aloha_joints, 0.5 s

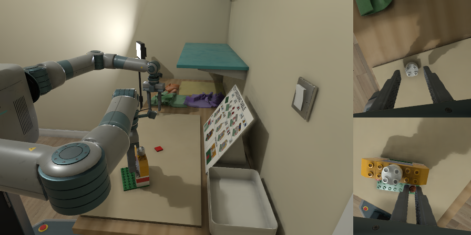R joints 91 19 -88 112 -88 92 -105, 504 -8 874, 0 0 -100, 32 -95 0, 14. L joints 96 78 -101 90 -89 85 -93, 530 620 833, 0 0 -100, 97 -25 0, 52. Torso joints 601. Base. Camera 658 -642 1384, 1 90 -44, 100 0 2
[1.677, 1.362, -1.760, 1.565, -1.552, 1.478, -1.621, 0.41, 1.586, 0.327, -1.539, 1.951, -1.544, 1.603, -1.839, 0.11, 0.601, 0.000, 0.000, 0.000]

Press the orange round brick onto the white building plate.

[1.676, 1.362, -1.760, 1.564, -1.552, 1.478, -1.622, 0.41, 1.579, 0.322, -1.544, 1.924, -1.555, 1.598, -1.860, 0.00, 0.601, 0.000, 0.000, 0.000]
